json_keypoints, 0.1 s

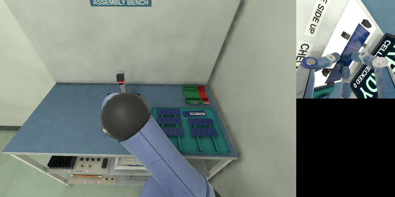R 532 307 71, 57 12 -81, 82 -1 57, 28, tips 0 -22 147, 19 11 146, -19 11 146. Base. Head 0 46. Camera 21 151 736, 70 0 -72, 0 -100 0
{"arm": {"points": [463.6, 291.7, 168.5, 512.4, 306.9, 57.4, 551.4, 306.3, 84.6], "thumb": [0.0, -21.6, 146.7], "index": [19.0, 11.1, 146.3], "middle": [-18.7, 11.1, 146.4]}, "base": [0.0, 0.0, 0.000], "head": [0.000, 0.798]}

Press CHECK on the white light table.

{"arm": {"points": [446.4, 283.7, 176.4, 495.2, 297.5, 65.0, 534.5, 296.7, 92.5], "thumb": [0.0, -21.7, 146.7], "index": [18.6, 11.5, 146.3], "middle": [-18.5, 10.6, 146.4]}, "base": [0.0, -0.1, 0.000]}
